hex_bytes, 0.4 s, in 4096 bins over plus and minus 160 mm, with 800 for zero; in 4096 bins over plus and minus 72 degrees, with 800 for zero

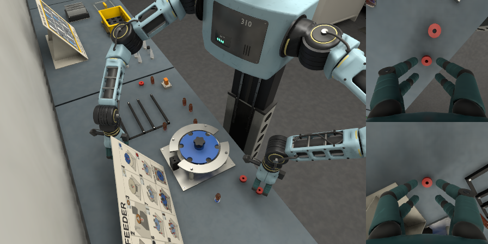R -269 846 571, 0 100 -1, 18 1 98, 34, tips 18 -25 131, 19 25 131, -19 25 131, -19 -25 131. L 270 846 426, 0 100 0, 51 0 86, 34, tips 18 25 131, 19 -25 131, -19 -25 131, -19 25 131. Base. Camera 1753, -1 76 65, 100 2 0

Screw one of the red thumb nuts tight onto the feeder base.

80980B866800800800B318008008008008008008008008008008008007FA7F0865800800800B2B800800800800800800800800800800800800800800800
